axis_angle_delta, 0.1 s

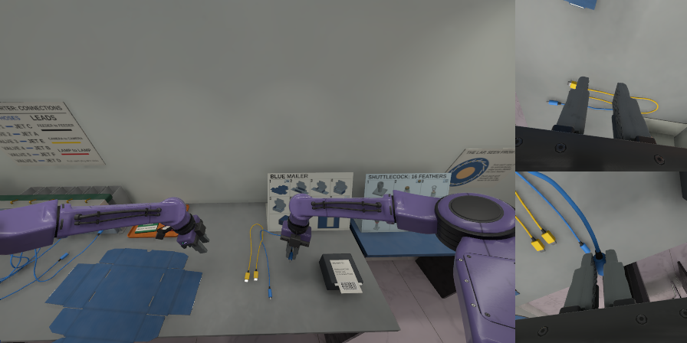R 443 -122 168, -23 8 -97, -29 -96 -1, 13. L 472 202 173, 1 -27 -96, 100 3 0, 29. Base. Head 0 38. Camera 136 0 786, 79 0 -62, 0 -100 0

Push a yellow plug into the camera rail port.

right position: 0.5 -0.7 0.8; rotation: -0.04 -0.03 -1.00 7.3; gripper: 0.0
left position: -0.5 -2.2 -1.2; rotation: -0.06 0.00 -1.00 11.3
head: -0.1 0.0
